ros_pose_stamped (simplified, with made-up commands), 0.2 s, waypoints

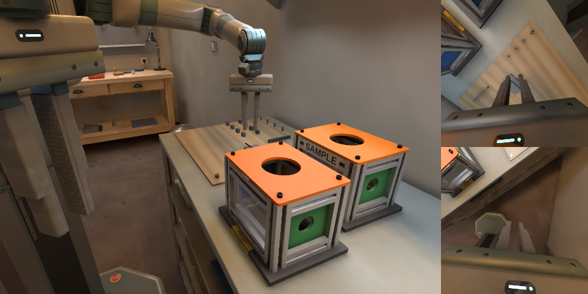R 466 -279 273, 0 0 -100, 0 -100 0, 20. L 505 369 139, 0 -1 -100, -100 -10 0, 22. Base. Camera 671 -416 422, -30 86 -41, 95 32 -3
right_pose: {position: {x: 0.4663, y: -0.2795, z: 0.2734}, orientation: {x: -1.000, y: -0.001, z: 0.000, w: 0.000}}
right_gripper: {position: 0.0198}
left_pose: {position: {x: 0.5047, y: 0.3685, z: 0.1392}, orientation: {x: 0.741, y: -0.671, z: 0.002, w: 0.002}}
left_gripper: {position: 0.0224}
base: {forward: 0.0000, left: 0.0000, turn_left: 0.000}

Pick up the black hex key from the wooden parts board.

right_pose: {position: {x: 0.4662, y: -0.2795, z: 0.2732}, orientation: {x: -1.000, y: -0.001, z: 0.000, w: 0.000}}
left_pose: {position: {x: 0.4846, y: 0.4264, z: 0.1073}, orientation: {x: 0.860, y: -0.510, z: 0.000, w: -0.001}}
